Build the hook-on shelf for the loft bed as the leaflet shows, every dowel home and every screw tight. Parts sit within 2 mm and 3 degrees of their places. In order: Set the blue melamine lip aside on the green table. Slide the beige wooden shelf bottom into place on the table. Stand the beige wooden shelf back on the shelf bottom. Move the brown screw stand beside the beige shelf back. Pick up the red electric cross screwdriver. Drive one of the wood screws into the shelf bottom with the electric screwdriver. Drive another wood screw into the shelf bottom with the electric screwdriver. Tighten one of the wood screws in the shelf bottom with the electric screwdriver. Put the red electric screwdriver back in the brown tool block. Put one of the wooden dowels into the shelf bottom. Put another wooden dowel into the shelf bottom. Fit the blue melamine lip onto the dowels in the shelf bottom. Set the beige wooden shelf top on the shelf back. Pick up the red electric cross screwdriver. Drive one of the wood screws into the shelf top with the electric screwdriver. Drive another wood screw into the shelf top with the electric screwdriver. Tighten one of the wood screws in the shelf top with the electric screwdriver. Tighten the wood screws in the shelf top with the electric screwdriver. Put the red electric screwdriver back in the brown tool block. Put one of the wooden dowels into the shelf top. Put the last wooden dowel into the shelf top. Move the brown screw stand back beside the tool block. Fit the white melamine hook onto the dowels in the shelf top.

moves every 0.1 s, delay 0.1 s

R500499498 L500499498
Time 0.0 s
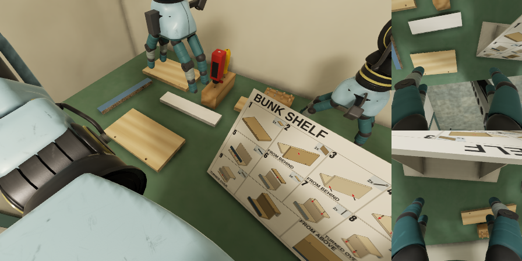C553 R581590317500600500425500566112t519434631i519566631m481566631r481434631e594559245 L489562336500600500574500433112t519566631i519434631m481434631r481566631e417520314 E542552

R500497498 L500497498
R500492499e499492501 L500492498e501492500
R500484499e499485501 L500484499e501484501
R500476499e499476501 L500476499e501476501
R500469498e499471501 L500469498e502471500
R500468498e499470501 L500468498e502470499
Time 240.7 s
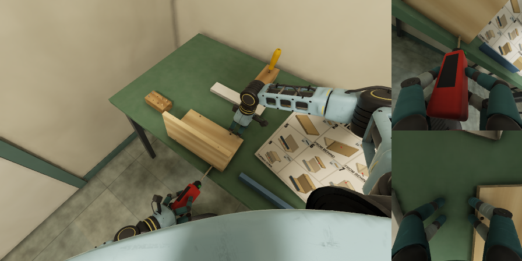C559 R548668349501600501439501421042t519472631i519530631m481530632r481472631e596577301 L493671275570544556570446454035t520519626i519467632m481477630r481508624e402608205 E488559

R498503496i500534496m500523498 L502499500
R498502496i500531496m500519498 L501499500
R498497496i500527497m500515498 L501500500
R498492497i500524497m500512499 L502500500
R499483498i500521498m500508499 L501500498
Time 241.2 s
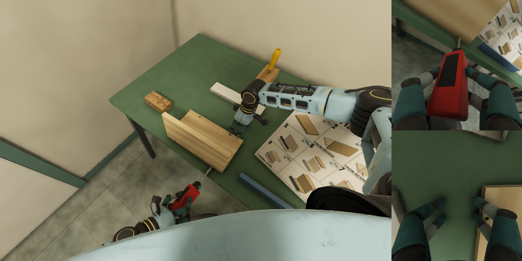C559 R549668350501600500440500420051t519472631i519539632m481539632r481472631e595577301 L492671274570544556570446453036t520519626i519467632m481477630r481507624e402607203 E488559

R500478499i500517498m500504499 L500498497
R500477500i500512499m500500499 L497497493
R502481502i500492500m500487500 L495495489
R501487502i500478501m500485500 L492492485
Ri500477500m500487500 L490488485t498469485i500556462m500544469r500477484
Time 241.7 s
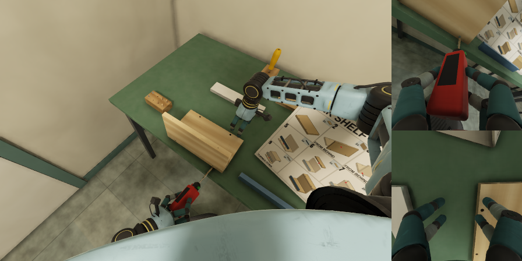C559 R549661351500600500440500420064t519472631i519552631m481542631r481472631e598574301 L491670273570544556571447452036t520521627i519469632m481480629r481503622e402606201 E488559

Ri500484500 L489485484t498468484m500542470r500479485
Rm500496500 L490483484
L491484486t499466482m500539473r500481487
L493487489i500553463m500537475r500483488
L496491494
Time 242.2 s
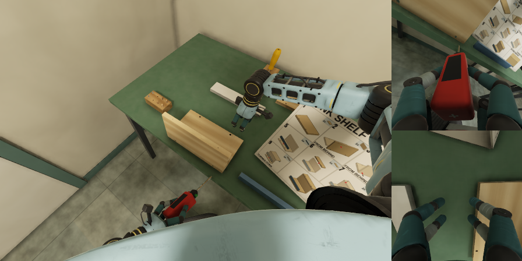C559 R549659351501600500440500420041t519472631i519529632m481528631r481472631e598574301 L487664267571544555571448452036t520524629i519472632m481485627r481500621e396599196 E488559

hold
Lm500536476r500484489
L500499499
hold
hold
R501488497500498500500 L491494506501501502500t498465481m500535477r500484490
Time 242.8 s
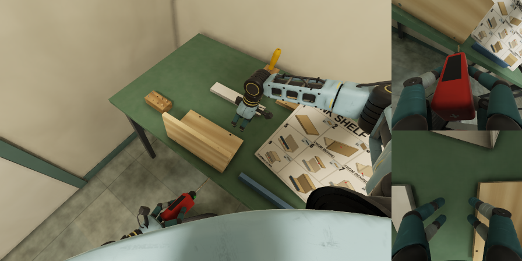C559 R549659351501600500440500420041t519472631i519529632m481528631r481472631e598574301 L486663266571544555570448452036t520524629i519472632m481485627r481500621e396598195 E488559

R502475494500496500500 L482487515502503504500
R503457490500493500500 L470477528504505506500
R504446487500491500500m500501500r500499500e520476489 L461471537505507508500
R505438485500490500500 L455467542507509509500
R505437483500489500500t500499501i500501500 L454466542507510510500t498464480m500535478r500485491
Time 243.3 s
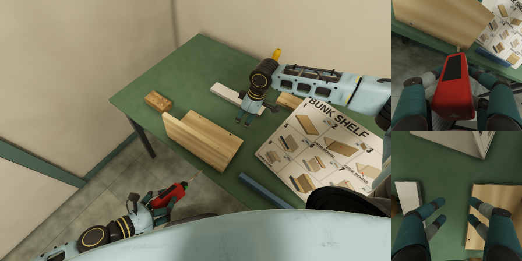C559 R551645348500600501446501416041t519472631i519529632m481528631r481471631e603569298 L476655275571547553571455445036t520524629i519472632m481485627r481499622e385591208 E488559

R505442483499489500500 L456469539507510510500
R505449484499490500500t500499500 L460472535507509510500
R505453485499490500500 L462474533508509510500
R505452484499489500500 L461475532509510511500r500487492
R506450482499488500500m500501500r500499500 L459474532509512513500
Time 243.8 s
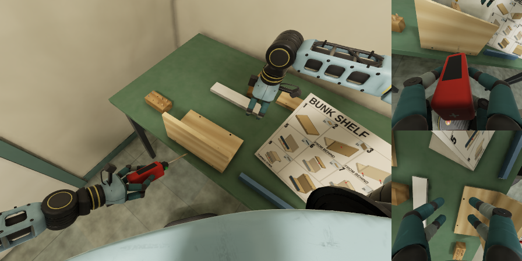C560 R553621341500600501461501408043t519470631i519529632m481529631r481471631e611560291 L457643292571553547567473430035t519524629i519472632m481485627r481499622e373568223 E488559

R507445480499486500500 L458475532510513515500
R507442477499484500500 L459476532510514516500t499464479i500552464m500535479
R507442474499482500500 L461478530511515516500
R506445472499480499500 L464479528511516516500
R506455474499481499500 L467481524511517516500
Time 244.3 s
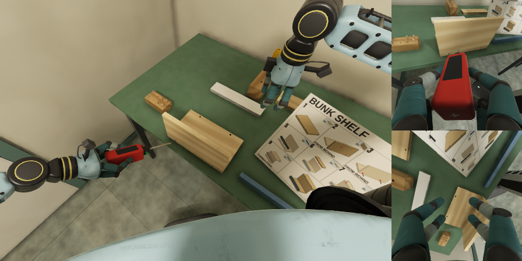C559 R555600334500600501480501402043t519470631i519529632m481530631r481470631e614555287 L442635303568561541555495417035t519525629i519473632m481486628r481499622e373562223 E488559

R505466478499484499500 L469482522511517516500m500533480r500488493
R504480485499490500500 L471485519511517515500
L473487517510517515500t500463478
R501497496499498500500 L475488516510517515500
L476489514510517516500
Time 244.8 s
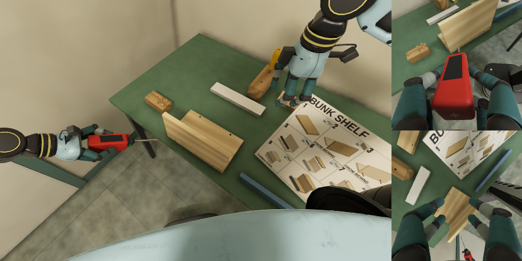C559 R557589327500600501497501400043t519470631i519529632m481530631r481470631e616553283 L429629312563570535531518407035t520525628i519473632m481486628r481499622e372560225 E488559

L477489513510517516500e500494511
R501499499 L479490511509517516500t498463478m499531481
L480490511509517515500
L480490510509517515500
L480489510508517516500
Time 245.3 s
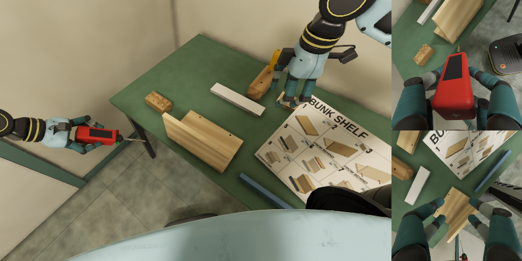C559 R557589327500600500498500400043t519470631i519529632m481530631r481470631e616553283 L419626317554579530501535406035t520525628i519473632m481487627r481499622e373559229 E488559

L480488510508517516500
L481488510507517516500
L480488511507517516500m500530483r500489494
L480487511507517516500
L479487512507518516500
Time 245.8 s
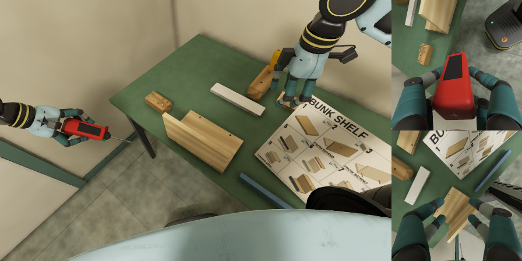C559 R557589327500600500498500400043t519470631i519529632m481530631r481470631e616553283 L410622322542587527470542414035t520525628i519473632m481487628r481499623e373558233 E488559

L480486512506518517500
L481485513505518517500
L481484514505517517500
Re498500501 L480482515505517517500e503492517
L479482516504517517500
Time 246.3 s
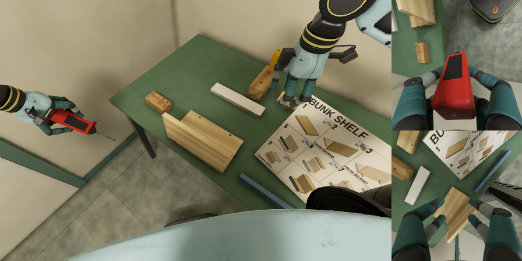C560 R557589327500600500498500400043t519470631i519529632m481530631r481470631e616553283 L401617328527593525439537430035t520525628i519473632m481487628r481499623e374557238 E488559

L478480518503517518500
L477479519503517518500
L476476520503517518500
L475475521502517518500
L475474521502516518500
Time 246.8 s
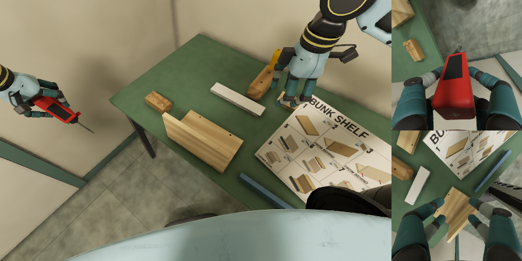C560 R557589327500600500498500400043t519470631i519529632m481530631r481470631e616553283 L391608336510596525416522450035t520525628i519473632m481488628r481499623e375553245 E488559

L477477519501514517500r500490495
L481480516501511514500
L488487510501507509500
hold
hold
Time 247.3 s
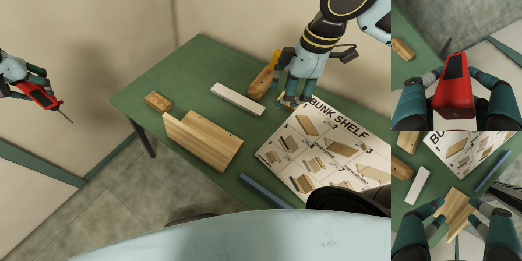C560 R557589326500600500498500400043t519470631i519529632m481530631r481470631e616553282 L383601344495596526406504466035t520525628i519473632m481488628r481499623e378550252 E488559

hold
L501498499
hold
R501500499
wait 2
R501500498 B500500498
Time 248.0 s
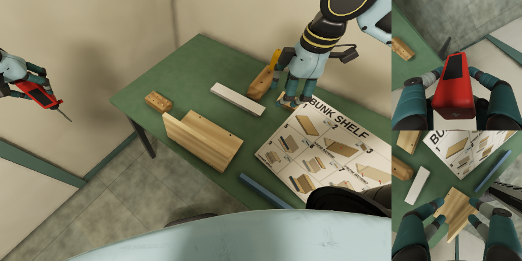C560 R557589327500600500498500400043t519470631i519529632m481530631r481470631e617553282 L382600344494596527406504466035t520525628i519473632m481488628r481499623e378550252 E488559

B501501493
B501501485
B502502476
B503502467
B504503458
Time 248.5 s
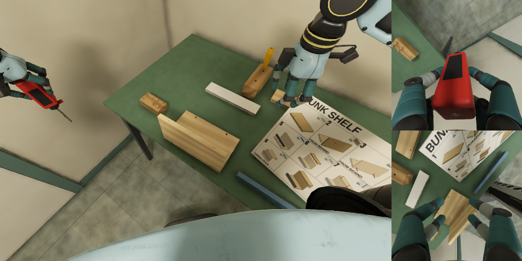C560 R557589326500600500498500400043t519470631i519529632m481530631r481470631e616553284 L382600344495596527406504466035t520525628i519473632m481488628r481499623e378550251 E488559

B505504451
B506504444
B506505437
Li500551463m500529483r500491494 B507505430
B507505425
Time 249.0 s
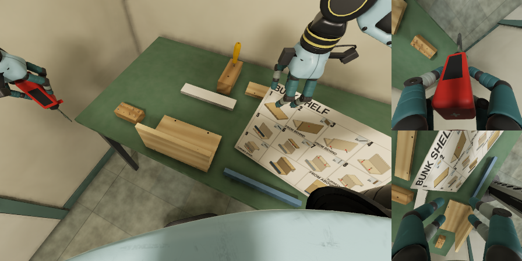C560 R557589326500600500498500400043t519470631i519529632m481530631r481470631e616553285 L382601344495596526406504466035t520525628i519473632m481488628r481499623e378550249 E488559

B508505421
B508506417
B509506414
B509506412
B509506412
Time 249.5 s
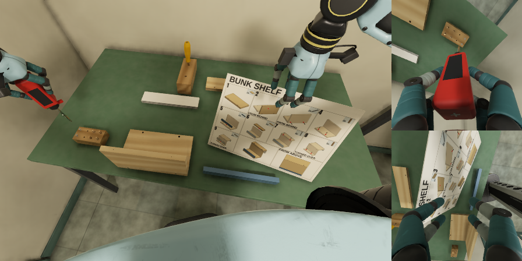C560 R557589326500600500498500400043t519470631i519529632m481530631r481470631e617553282 L382600344495596526406504466035t520525628i519474632m481488628r481499623e378550252 E488559

B508507412
B508506413
B508506415
Lm500528484r500492495 B508506418
B508506421
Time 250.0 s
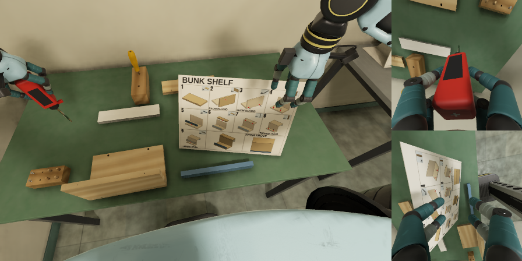C560 R557589326500600500498500400043t519470631i519529632m481530631r481470631e615553285 L382600344494596526406504466035t520525628i519474632m481488628r481499623e378550248 E488559

B508505425
B507505431
B506505438
B505504445
B504503452
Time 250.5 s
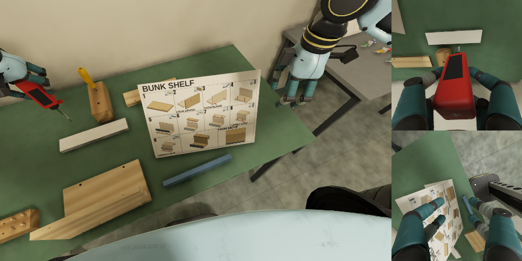C560 R557589326500600500498500400043t519470631i519529632m481530631r481470631e616553284 L382600344494596526406504466035t520525628i519474632m481488628r481499623e378550249 E488559

B504503459
B503503467
B502502476
B501501486
hold
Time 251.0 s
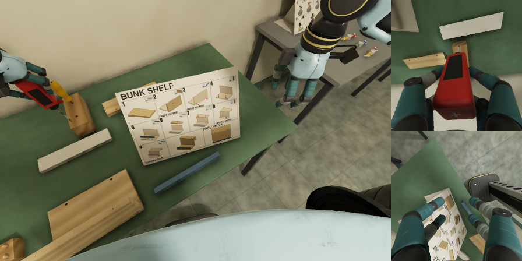C560 R557589326500600500498500400043t519470631i519529632m481530631r481470631e616553283 L382600344494596526406504466035t520525628i519474632m481488628r481499623e378550251 E488559

hold
hold
hold
hold
L495500508
L488501519499499500500r500492496
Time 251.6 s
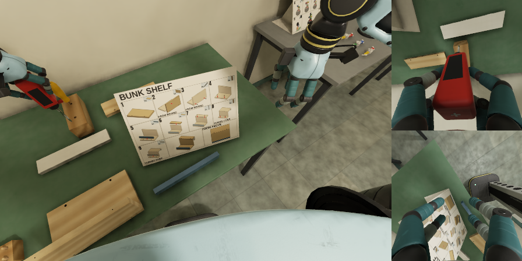C560 R557589326500600500498500400043t519470631i519529632m481530631r481470631e617553282 L382600344494596527406504466035t520525628i519474632m481488628r481499623e378550252 E488559

L480503532499498500500
L475506540499498500500
L478513536
L484519525500499500500
L491520512
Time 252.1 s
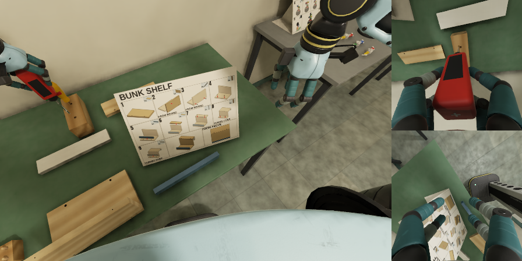C560 R557589326500600500498500400043t519470631i519529632m481530631r481470631e617553282 L375603356495597525407504464035t520525628i519474631m481488628r481499623e386551266 E488559

L496516504
L499510499
hold
hold
hold
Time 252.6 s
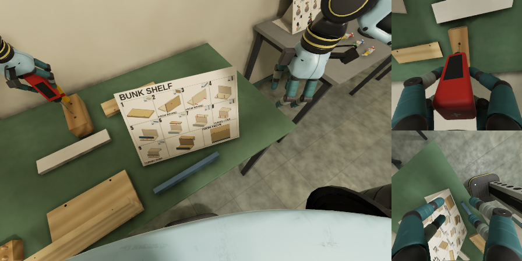C560 R557589326500600500498500400043t519470631i519529632m481530631r481470631e617553282 L372610360495597525407504464035t520525628i519474631m481489628r481499623e389555270 E488559

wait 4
L501497498
hold
hold
hold
L501500497
L500502497
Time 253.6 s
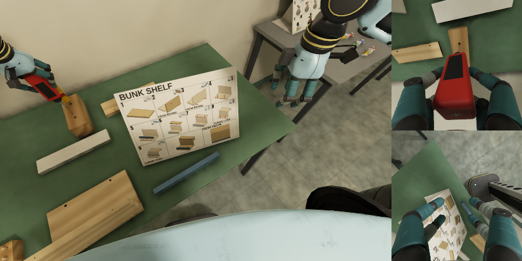C560 R557589326500600500498500400043t519470631i519529632m481530631r481470631e617553282 L372610360495597525407504464035t520525628i519474631m481489628r481499623e389555270 E488559

L500504497499499501500
L501506497
L502507497
L501508498
L501507498i500551464m500528483r500492496
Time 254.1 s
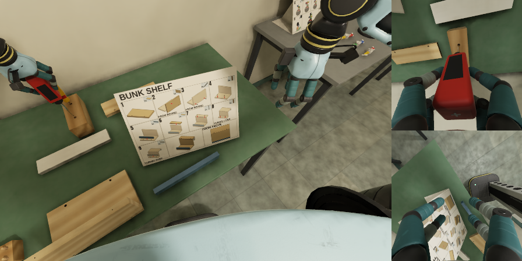C560 R557589326500600500498500400043t519470631i519529632m481530631r481470631e617553282 L372612359494597524407503463035t520525628i519474631m481489628r481499623e389555270 E488559

L501507498
L501506498
L501505497
hold
L501500498
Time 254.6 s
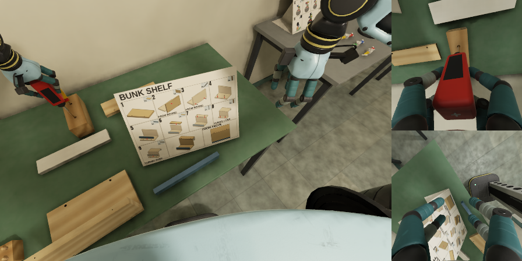C560 R557589326500600500498500400043t519470631i519529632m481530631r481470631e617553282 L372616359494597524407503463035t520525628i519474631m481489628r481499623e389557270 E488559

hold
hold
hold
L501503498
L501509498
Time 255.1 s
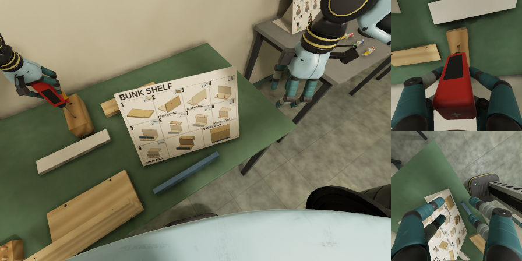C560 R557589326500600500498500400043t519470631i519529632m481530631r481470631e617553282 L372617359494597524407503463035t520525628i519474631m481489628r481499623e389557270 E488559

L500517498
L500521498e504507503
L500523498
L501521498
L502516498
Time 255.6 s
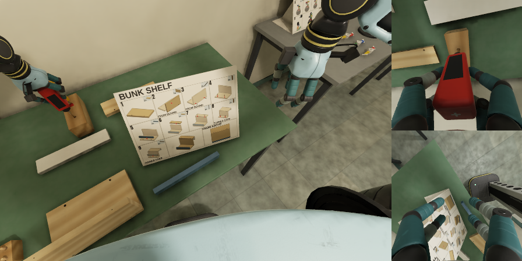C560 R557588326500600500498500400043t519470631i519529632m481530631r481470631e617552282 L372624359494597524407503463035t520525628i519474631m481489628r481499623e390559270 E488559

L502510498
L501504498
hold
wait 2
L501500498
L500502498t499470485i500542477m500522488r500494497
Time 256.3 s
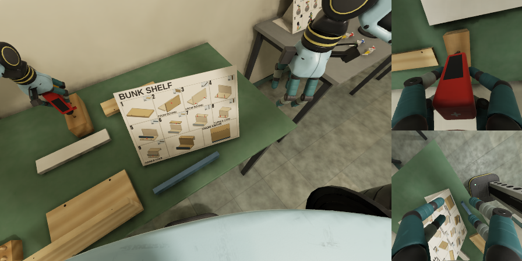C560 R557588326500600500498500400043t519470631i519529632m481530631r481470631e617552282 L372628359494597524407503463035t520525628i519474631m481489628r481499623e391561271 E488559

Lt499489497i500516496m500508497r500498499
Lt500501500i500499500m500499500r500501500
L501499498t500503500i500497500m500497500r500503500
Lt500504500i500495500m500496500r500505501
Lt499518501i500484499m500473501r500536506
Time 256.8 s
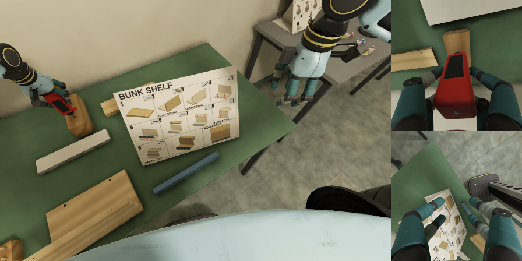C560 R557588326500600500498500400043t519470631i519529632m481530631r481470631e617552282 L372629359494597524407503463040t520528629i519472632m481486629r481500624e391562271 E488559

Lt499525502i500484499m500465501r500550505
Lt499515501i500489499m500475501r500536504
Lt499501500m500489500r500517501
Lt499494501
hold
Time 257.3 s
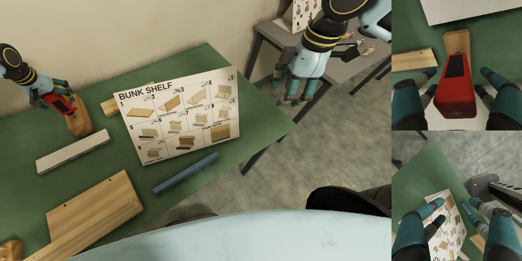C560 R557588326500600500498500400043t519470631i519529632m481530631r481470631e616552282 L372629359494597524407503463076t519548630i519457631m481456631r481543630e391562271 E488559

hold
hold
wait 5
L500492498
L500483498
L501471497
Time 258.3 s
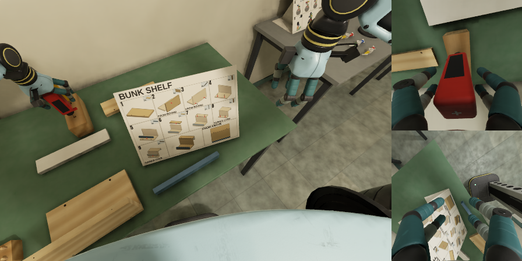C560 R557588326500600500498500400043t519470631i519529632m481530631r481470631e616552282 L372629359494597524407503463071t519544631i519456631m481456631r481544631e391562271 E488559

L503462495
L506456489
L510454483499498498500i500501500m500502500r500499500e486479483
L513461474497494494500t500496499i500508500m500509500r500491500
L515470469494489490500i500504500m500504500r500496500
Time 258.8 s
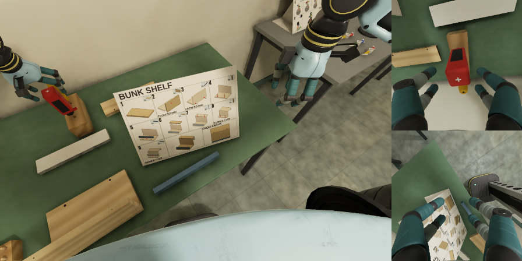C560 R557589326500600500498500400043t519470631i519529632m481530631r481470631e617552282 L374613356494597524408504462071t518544631i519457631m481457631r481543631e385554264 E488559

L515483466492486487500t500490499i500516499m500516499r500484499
L514490467491484486500t500496500i500502500m500502500r500498500
L514496465491483485500t500492500i500511499m500510499r500490499
L516499462491483485500t500500501i500500501m500500501r500500501
Re498500501 L519501456490483486500t500495500i500508500m500508500r500492500e487500474
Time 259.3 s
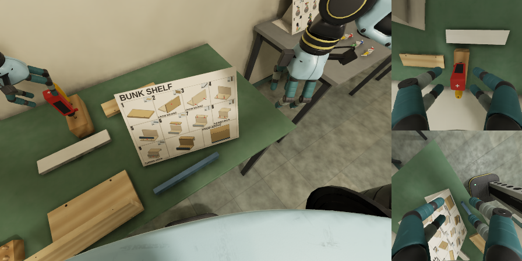C560 R557590326500600500498500400043t519470631i519529632m481530631r481470631e617553282 L380607344505599515418513445052t519535631i519467631m481467630r481533631e381554258 E488559

L523503451489483486500t500495501i500504501m500504501r500496501
L525505448488483486500t500495500i500503500m500503500r500497500
L527509447487484487500t500490500i500505500m500505500r500495500
L528513450487484487500t500494500i500505500m500505500r500495500
L529519454486484488500t500490500i500510500m500510500r500490500
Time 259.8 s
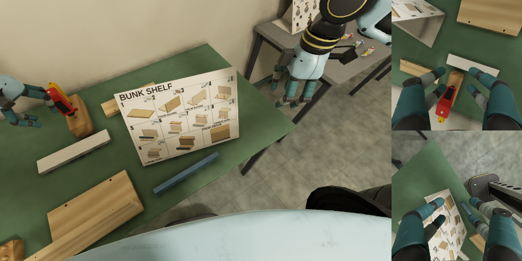C559 R557590327500600500498500400043t519470631i519529632m481530631r481470631e617553283 L390609322523597503439517423035t519525631i519474631m481474631r481526631e374555242 E488559

L529527461485484488500t500495500i500505500m500505500r500495500
L528536470485484489500t500494500i500505500m500505500r500495500
L527547483485484489500t500496499i500505499m500505499r500495499
L524553494485485490500t500488495i500518493m500517493r500482493e505513520
L519551503488488492500t500496498i500506498m500506498r500494498
